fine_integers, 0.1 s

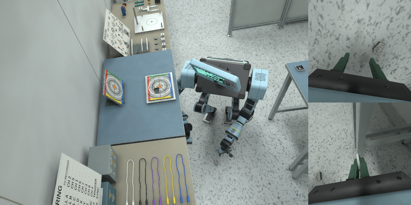R 580 -210 283, 67 2 -74, 27 -94 21, 5. L 441 109 92, 0 0 -100, 52 -85 0, 60. Base. Camera 1356 76 2158, -51 -30 -80, -31 94 -15
57975,-21036,28349,27979,5031,10780,546,44126,10883,9165,-30209,-8479,-6,6041,0,0,0

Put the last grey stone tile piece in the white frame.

57982,-21025,28337,27972,5031,10775,0,44114,10886,9143,-30211,-8479,5,6042,1848,1567,-968
